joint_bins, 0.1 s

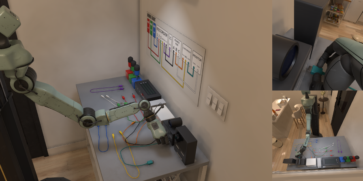R joints -8 40 64 -35 -82 91, 826 -6 827, 35 9 -93, 21 -98 -1, 6, tips 23 38 128, 24 72 131, 8 54 76, -13 52 67. Torso joints 566. Base. Camera 612 -1149 1894, 3 85 -52, 100 -4 -1

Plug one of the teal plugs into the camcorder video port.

129 128 128 130 128 128 0 128 128 128 128 128 128 128 128 128 128 128 128 128 128 128 128
